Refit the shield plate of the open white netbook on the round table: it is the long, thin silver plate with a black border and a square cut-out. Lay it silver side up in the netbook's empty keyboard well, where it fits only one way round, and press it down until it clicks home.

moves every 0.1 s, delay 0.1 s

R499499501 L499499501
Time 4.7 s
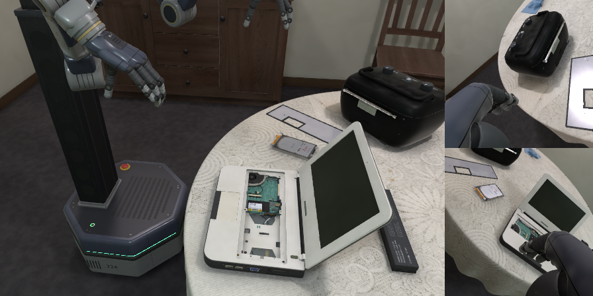C536 R451589414500600500599500490096t515488623i521606624m504606625r487607622l472604602e407596459 L528578507500600500401500510096t515512623i521394624m504394625r487393622l472396602e458579547

Rm500498500
Ri498500500m500481499r500489501l500498501
Ri496500500m500456485r500458494l502476507
Ri495500500m502444462r502436467l506446496
Ri496500500m502457456r503447447l507438468
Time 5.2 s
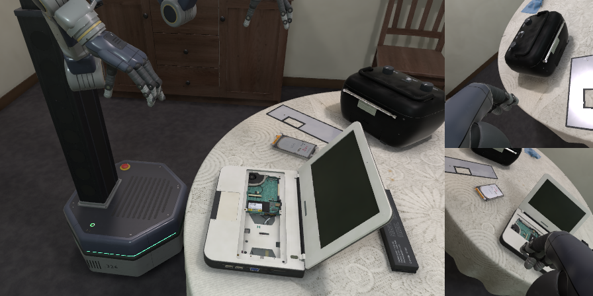C536 R451589414500600500599500490087t515488623i518605624m504574618r487580621l473591608e407596458 L528578507499600500401499510096t515512623i521394624m504394625r487393622l472396602e458579547

Rm502481467r502475452l504460454
Rm501495486
Rm500498493l501500485
Rt500502500i500499500m500500495r500500498l501500497
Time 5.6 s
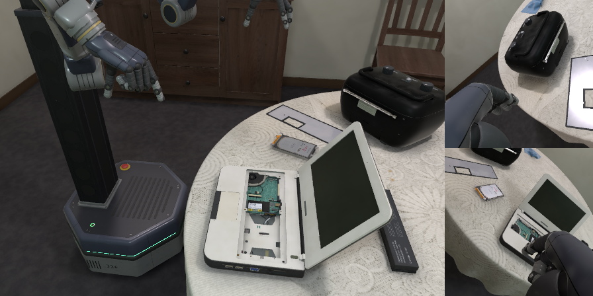C536 R451589414500600500599500490072t515488623i515605624m506544579r490540568l478539564e407596458 L528578507499600500401499510096t515512623i521394624m504394625r487393622l472396602e458579547

R501499502t500501500i499500500l501500498
R503499503500499500500t500504501i500497501 L499500502
R506499505500498500500t500499500i500501500r500500499l500500498 L498500503
R510499508500497500500t500503501i500496501l500500498 L498500505
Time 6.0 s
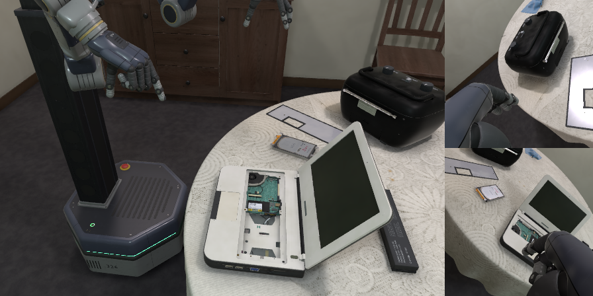C536 R452589415500600500600500491069t515490623i515604624m506544574r490540567l479539562e407596458 L528578507499600500401499510096t515512623i521394624m504394625r487393622l472396602e458579547

R514499510500496500500t500499500i500501500 L498500506
R517499511500496500500t500502501i500498501 L498500507
R522498513500495499500t499500500i500501500 L497500508
R526497516499494499500t500502501i500498501 L497499509
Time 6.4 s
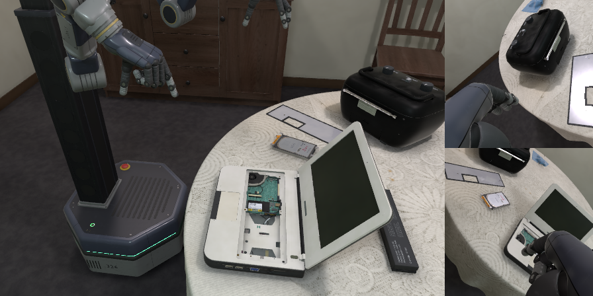C536 R459589419500600501600500497068t515491624i515603624m506544574r490540566l478539560e408596458 L527578509500600500401500510096t515512623i521394624m504394625r487393622l472396602e457580548

R529497518499493500500 L497499510
R532497519500492500500 L497499511
R534497520500492499500t500505501i500495501l501500499 L496499511
R535497521500492499500t500516503i500484503m500500498r500501498l501500498 L496499512
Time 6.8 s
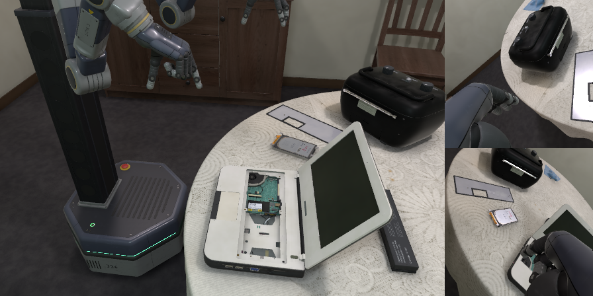C536 R473588427500600500600500508066t515492624i515601625m506544574r490540566l478539560e411595454 L526578513500600500401500510096t515512623i521394624m504394625r487393622l472396602e456581550

R537497522500491500500t500503501i500497501m500499500r500501500l500500499 L496499513
R540497522500491499500t500514502i500486502m500500499r500500499l500500499 L496499514
R541498523500490499500t500494498i500504498m500500501r500500501l500500501 L496499514
R541498525500490499500t500495498i500503498m500500501 L495500513
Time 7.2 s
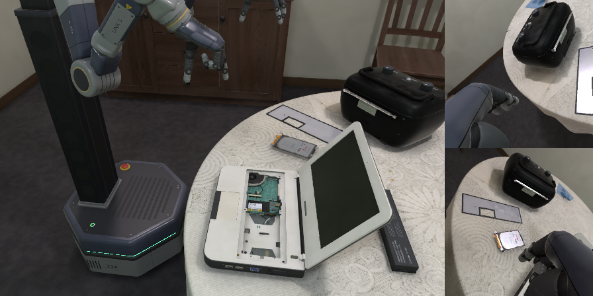C536 R488587436500600500598500520052t515501627i515593627m506543573r490541565l478539559e418593448 L525578518500600500401500510096t515512623i521394624m504394625r487393622l472396602e455583552

R541497526500490499500t500493498i500507498r500500501 L495500514
R541496526500490499500t500499499i500501499 L495499514
R542496526500490499500t500503500i500497500 L495500514
R542496525501490499500i500496500 L496500514
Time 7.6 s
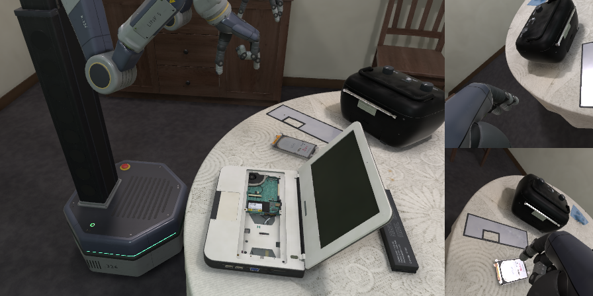C536 R510586448499600500593501537055t515499625i515593626m506543574r490540566l479539560e430588442 L523578525500600500401500510096t515512623i521394624m504394625r487393622l472396602e453585554

R542496523501490499500t500503500i500497499 L496499513
R541496523500490499500t500503500i500497498e531480494 L496499513
R538496522500491499500i500497496 L497500513
R536497521500491499500t500502498i500498496 L497499512
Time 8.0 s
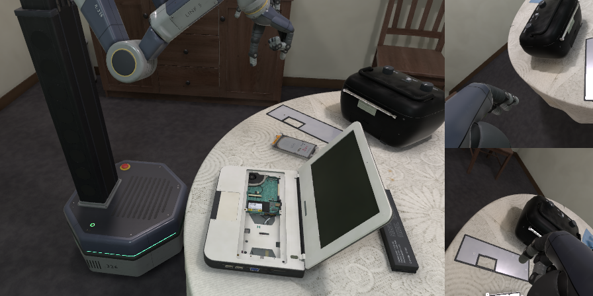C536 R528584459499600500586501551049t515502625i515589624m506543574r490540566l479539560e445580439 L521578530500600500401500510096t515512623i521394624m504394625r487393622l472396602e452586556

R535498521500491499500t500503497i500498496 L496499512
R533498519500492499500t500503495i500498496 L496499512
R530497517501493499500t500505494i500498498 L497500511
R529497516501493499500t501512500i501490499m500500499r500500499l500500499 L497500509
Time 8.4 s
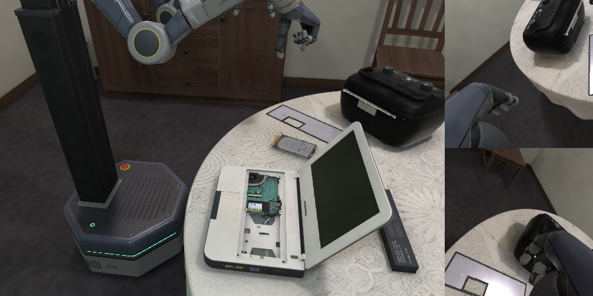C536 R544584468499600500579501562043t515506621i515585619m506543574r490540566l479539560e457570441 L520578535500600500401500510096t515512623i521394624m504394625r487393622l472396602e451587558

R527497514500494498500t500500499i500499497m501500500r500500501l501500500 L497500508
R523497512500495498500t500501496i500500498m501500500r500500501 L497500508
R519498510500495499500t500506497i500496500m500500499r500500499l500500499 L497499507
R515498509500496500500t499499496i499501498m499500500r500500499l500501500 L498499505
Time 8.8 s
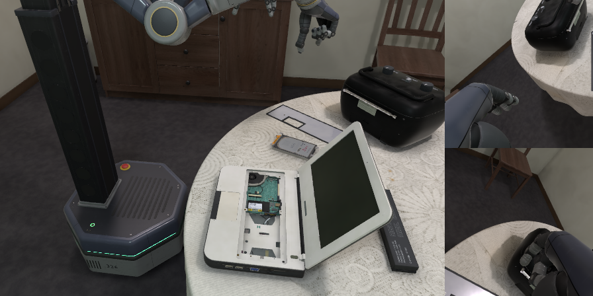C536 R556583475500600500573500569037t516511618i516583617m507543574r490540566l479539560e467560446 L519578539500600500401500510096t515512623i521394624m504394625r487393622l472396602e450588559

R510498507t500502500i500497499l500500499 L498500503
R506499504500499499500t501507499i501492497m500500498r500500498l500500498 L498499503
R503499502t500500499i500501500m500500501r500500501l500500501
Rt500507498i500494498m500500499r500500499l500500499
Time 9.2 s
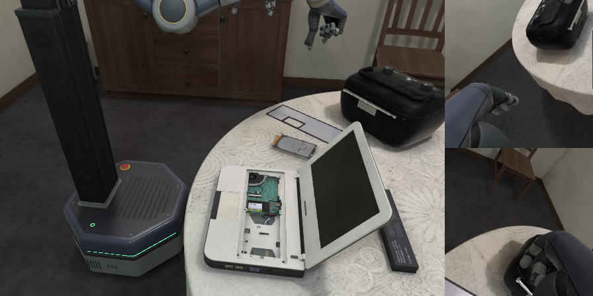C536 R560583477500600500570500571028t516516617i516576615m506543573r490540564l479539558e471554449 L519578540500600500401500510096t515512623i521394624m504394625r487393622l472396602e449588560

Rt499494497i499508499m500500502r500500502l500500502
Rt500501500i500499499m500500499r500500499l501500500
Rt500493499i500507500m500500501r500500501l501500501
Rt500496499
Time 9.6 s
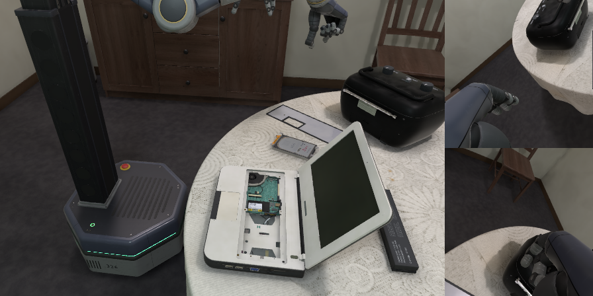C536 R561583477500600500570500571031t515515614i515579614m506543574r490540565l478539559e471554449 L519578540499600500401499510096t515512623i521394624m504394625r487393622l472396602e450588560

hold
R498499500
hold
R498499500
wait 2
R498500500500499500500
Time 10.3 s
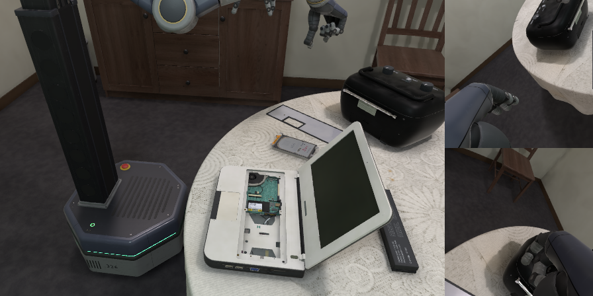C536 R560583477500600500570500571037t515511613i515583614m506543574r490540566l479539559e471554449 L519578540499600500401499510096t515512623i521394624m504394625r487393622l472396602e450588560

R498503501e501501499 L498503501e500503500
R499508501e501506500 L498508500e500509500
R499513500e501513501 L499514500e501515500
R499518500e501518501 L500519500e500519500
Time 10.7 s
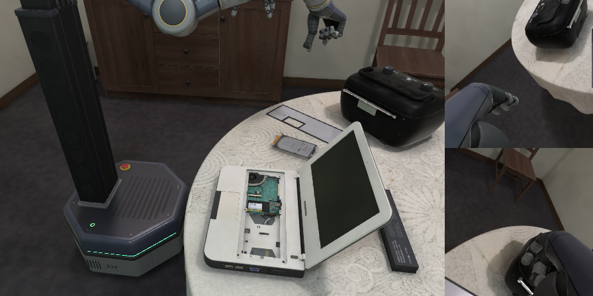C536 R560585477500600500570500572037t515511613i515583614m506543574r490540566l479539559e471556448 L519581540500600500401500510096t515512623i521394624m504394625r487393622l472396602e449590560

R499523500e500520501 L499524500e498522501
R499525500e500521501 L499525500e497522501
R498523501e500521501 L499523501e498521501
R498519501e501519500 L499518501e501519500
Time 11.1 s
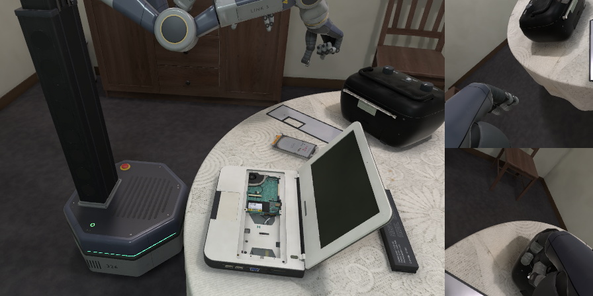C536 R560595477500600500570500572037t515511613i515583614m506543574r490540566l479539559e471565449 L519590540499600500401499510096t515512623i521394624m504394625r487393622l472396602e448599560

R499518500e501518500 L499517500e502519500
R499518500e501518501 L499519500e501520500
R499519500e501519501 L499520500e500520500
R499520500e501519501 L499520501e500520500
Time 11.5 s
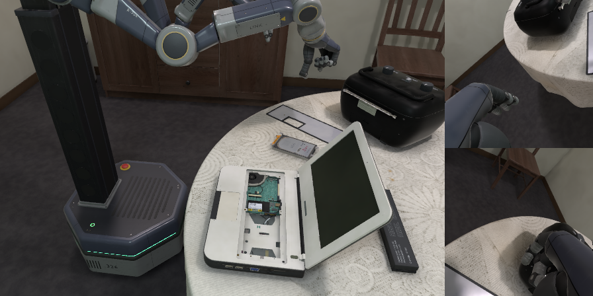C536 R560605477500600500570500572037t515511613i515583614m506543574r490540566l479539559e471574448 L519601540499600500401500510096t515512623i521394624m504394625r487393622l472396602e448608560

R499520500e501519501 L499520501e500520500
R499519501e501519500 L499519500e501520499
R499519501e501519500 L499519500e501520499
R499519500e501519501 L499519500e501520500
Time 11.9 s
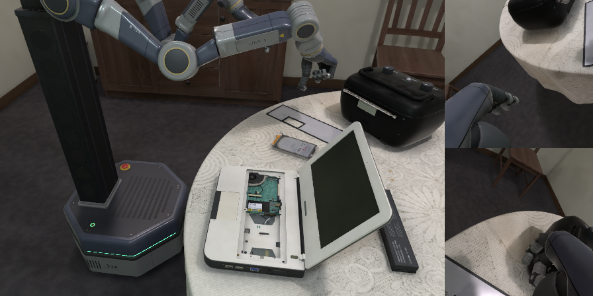C536 R560614477500600500569500572037t515511613i515583614m506543574r490540566l479539559e471583449 L519610540499600500401500510096t515512623i521394624m504394625r487393622l472396602e448617560

R499519500e501519501 L499519500e501520500
R498519500e501519500 L499519500e501520500
R498517500e501518500 L499518500e502519500
R499513500e502516500 L499513500e505517499
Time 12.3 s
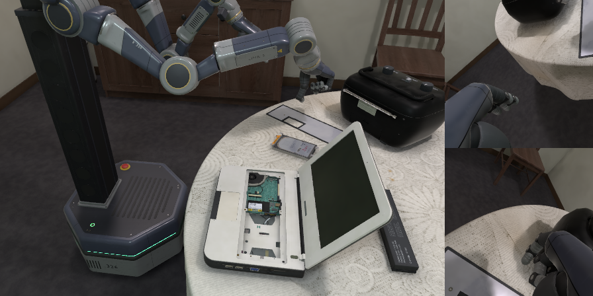C536 R560623477500600500570500572037t515511613i515583614m506543574r490540566l479539559e471593448 L519619540499600500401499510096t515512623i521394624m504394625r487393622l472396602e448627560

R499507500e502510501 L499508501e505511498
hold
R499499501 L499500500
hold
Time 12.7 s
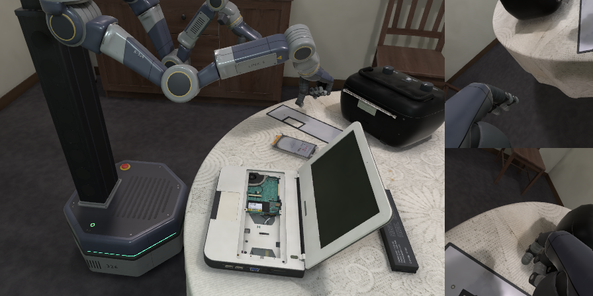C536 R560626477500600500570500572037t515511613i515583614m506543574r490540566l479539559e471598448 L519622541499600500401499510096t515512623i521394624m504394625r487393622l472396602e450632560

hold
hold
R499502500
R499504500t500501499i500499500
R499508500i500499499
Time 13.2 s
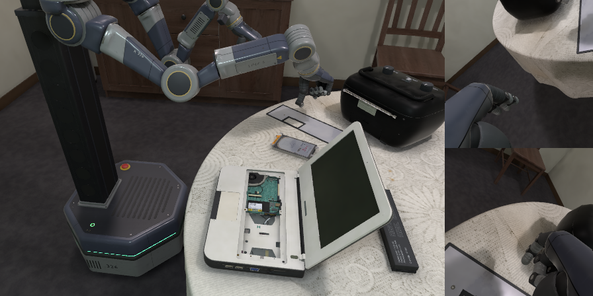C536 R560626477500600500570500572037t515511613i515583614m506543574r490540566l479539559e471598449 L519622540499600500401499510096t515512623i521394624m504394625r487393622l472396602e449632560

R499511500i500499500
R499513500t500504499i500495499m500500499r500500499l500500499
R499513500t500501497i500498497m501500500r500500501l500500501
R500513500t500505500i500495499m500500499r500500499l500500499
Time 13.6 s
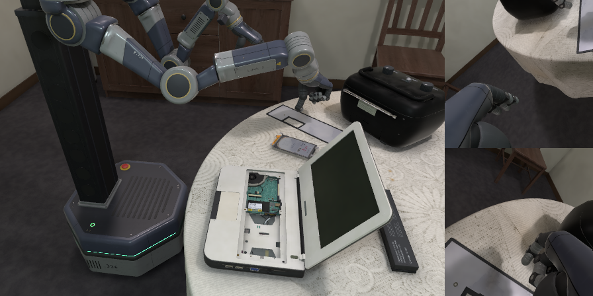C536 R560631477500600500570500572035t515513612i515581614m506543574r490540566l479539559e470599449 L519622540499600500401499510096t515512623i521394624m504394625r487393622l472396602e449632560

R500513500t500500497i500501496m500500501r500500501l500500501
R499513500t500504500i500497499m500500499r500500499l500500499
R499512500t500499497i500502497m500500501r500500501l500500501
R499508500t500503500i500497500m500500499r500500499l500500499
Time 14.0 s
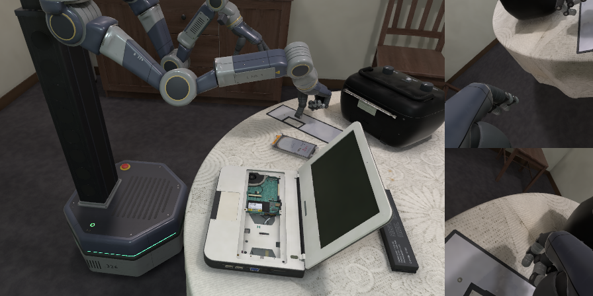C536 R561637477500600500569500572030t515516610i516578610m506543574r490540566l479539559e469601450 L519622540499600500401499510096t515512623i521394624m504394625r487393622l472396602e449632560

R499504501t500497500i500502500m500500501r500500501l500500501
Rt500498499i500501499
R499500500
Ri500501499
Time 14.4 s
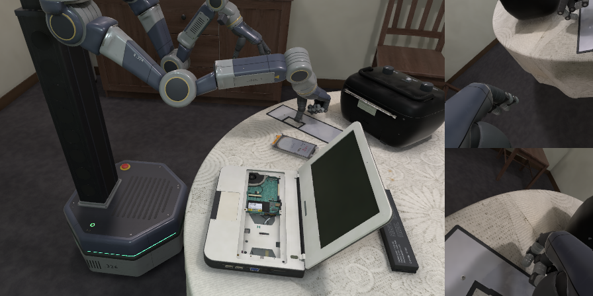C536 R561640477500600500570500572030t515516610i516577610m506543574r490540566l478539559e469602450 L519622540499600500401499510096t515512623i521394624m504394625r487393622l472396602e449632560

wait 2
R499500500
R499501501
R499502501
R499502501
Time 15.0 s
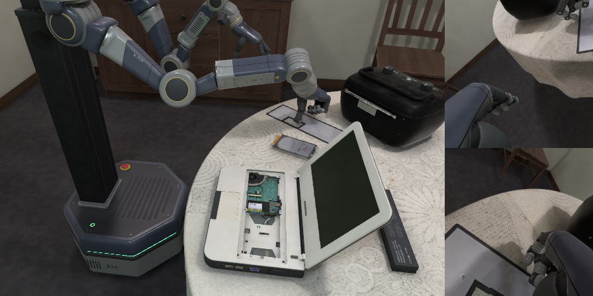C536 R561641477500600500570500572032t515514608i516579609m506543574r490540566l478539560e469602450 L519622540499600500401499510096t515512623i521394624m504394625r487393622l472396602e449632560

R499502501
R499503501
R499502500
R499501500
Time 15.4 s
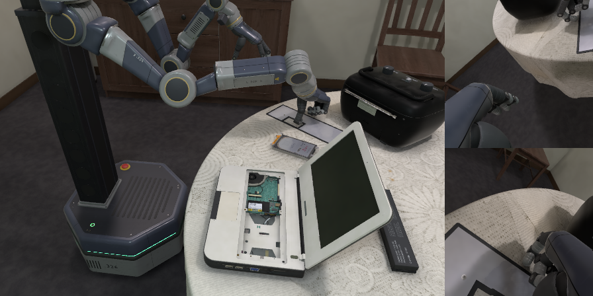C536 R561642477500600500570500572032t515514608i516579609m506543574r490540566l478539560e469602450 L519622540499600500401499510096t515512623i521394624m504394625r487393622l472396602e449632560

hold
hold
R499501500
R499502500
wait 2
Rt501505499i501495500
Ri501495499
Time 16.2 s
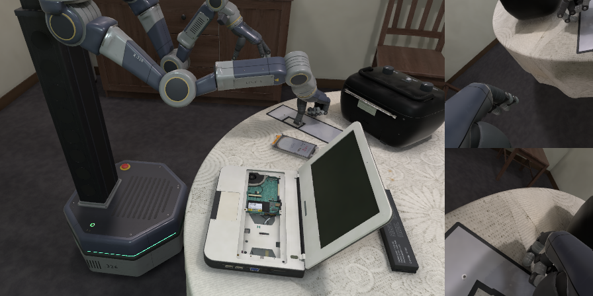C536 R561642477500600500570500572032t515514608i516579608m506543574r490540566l478539560e469602450 L519622540499600500401499510096t515512623i521394624m504394625r487393622l472396602e449632560

hold
Rt500501500i500498499l501500499
Rt500503500i500496499m500500498r500500498l501500498
Rt500505499i501493498m500500497r500500497l501500497
hold
Rm500500497r500500497l501500497
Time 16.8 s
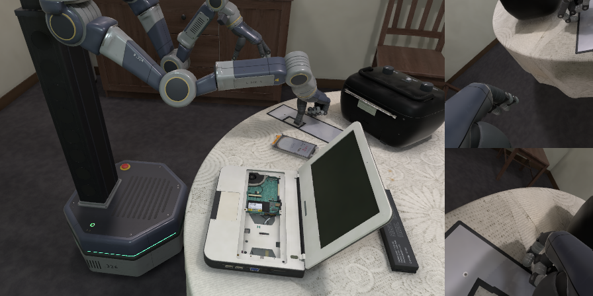C536 R561642477500600500570500572029t516516607i516577608m506543573r490540565l479539558e469602450 L519622540499600500401499510096t515512623i521394624m504394625r487393622l472396602e449632560

R498499500m500500497r500500497
R498497500
R499495500m500500497r500500497l500500498
R499493500
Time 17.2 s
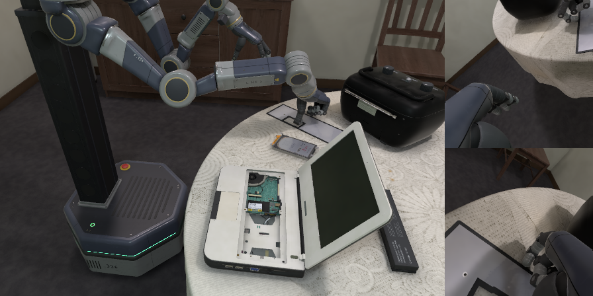C536 R561642477500600500570500572029t516516608i516577608m506543569r490540561l480539555e469602450 L519622540499600500401499510096t515512623i521394624m504394625r487393622l472396602e449632560

R499492500m500500497r500500497l500500498
R499494500m500500497r500501497l500501498
hold
R499498500m500500497l500501498
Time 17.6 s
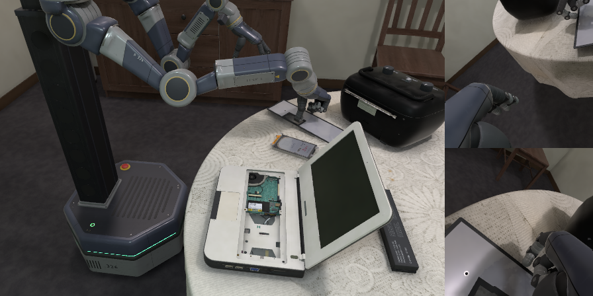C536 R561640477500600500570500572029t516516608i516577608m506544566r491540558l479540553e469602450 L519622540499600500401499510096t515512623i521394624m504394625r487393622l472396602e449632560

hold
Rm500501498r499501499l500501499
Rt500509498i501490497m500501500r499502500
Rt501514497i502485495
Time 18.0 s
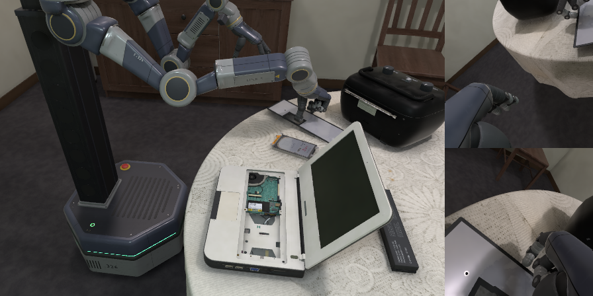C536 R561640477500600500570500572029t516516608i516577608m506544563r490541557l479541551e469602450 L519622540499600500401499510096t515512623i521394624m504394625r487393622l472396602e449632560

Rt501515497r500502499
hold
Rt500516496m500500499
hold
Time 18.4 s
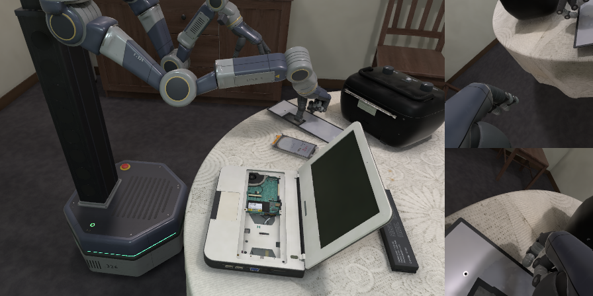C536 R561640477500600500570500572030t516516608i516576608m506545563r490543556l478541551e469602450 L519622540499600500401499510096t515512623i521394624m504394625r487393622l472396602e449632560

hold
R499497501
R499495501
R499493501
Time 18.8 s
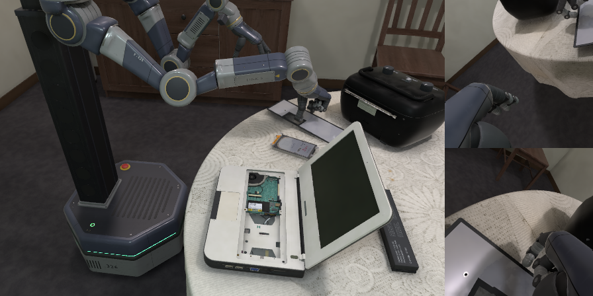C536 R561639477500600500570500572030t516516608i516576608m506545563r490543556l478541551e469602450 L519622540499600500401499510096t515512623i521394624m504394625r487393622l472396602e449632560

R499493501
R499495501
hold
hold
